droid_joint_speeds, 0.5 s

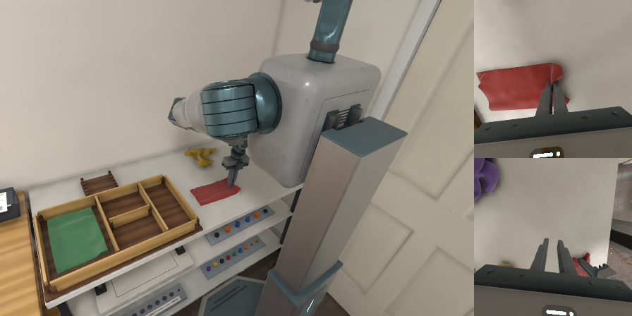R joints 59 45 -79 80 84 -81 -37, 579 -325 121, -22 13 -97, -91 33 25, 22. L joints 66 -10 -122 75 71 -64 -87, 446 -123 3, 1 9 -100, -8 -99 -9, 5. Torso joints 928. Base. Camera -319 550 855, 62 -56 -56, -60 -79 12

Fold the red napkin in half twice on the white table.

[0.00, 0.00, 0.00, 0.00, 0.00, 0.00, 0.00, 0.83, 0.04, 0.08, 0.03, 0.14, -0.05, 0.05, 0.06, 0.95, 0.000, 0.000, 0.000, 0.000]
